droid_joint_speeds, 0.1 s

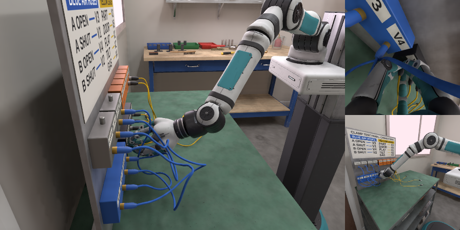R joints -43 68 68 82 -44 29, 758 423 126, 89 -11 -44, -4 -98 17, 8, tips 0 -11 145, 10 -4 146, 6 9 146, -8 12 146, -14 -5 146. Torso joints 778. Base. Camera 636 1001 520, 1 -90 -45, -100 -1 1

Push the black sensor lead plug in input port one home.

[0.00, 0.00, 0.00, 0.00, 0.00, 0.00, 1.00, 0.000, -0.130, 0.065, 0.170, -0.054, 0.106, 0.101, 0.146, 0.105, -0.090, 0.131, 0.095, -0.155, -0.050, 0.095, 0.000, 0.000, 0.000, 0.00]
